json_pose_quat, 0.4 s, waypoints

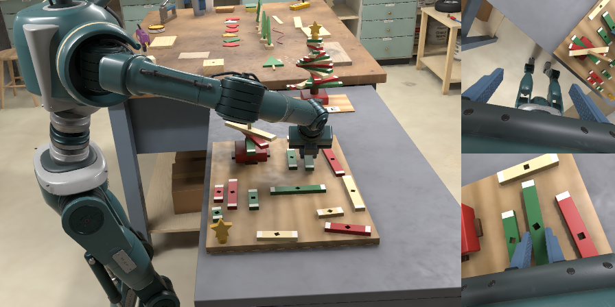R 561 -244 45, 29 50 -82, 86 -52 -1, 23. L 402 111 430, 0 0 -100, 0 -100 0, 110. Base. Camera -139 -1273 708, 36 81 -47, 90 -44 -7
{"right": {"position": [0.561, -0.244, 0.045], "rotation": [0.153, -0.831, -0.467, -0.258], "gripper": 0.023}, "left": {"position": [0.402, 0.111, 0.430], "rotation": [0.000, 1.000, 0.001, 0.000], "gripper": 0.110}, "base": [0.000, 0.000, 0.000]}

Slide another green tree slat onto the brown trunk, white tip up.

{"right": {"position": [0.544, -0.230, 0.124], "rotation": [0.173, -0.789, -0.536, -0.245], "gripper": 0.013}, "left": {"position": [0.401, 0.112, 0.430]}, "base": [-0.001, 0.000, 0.000]}
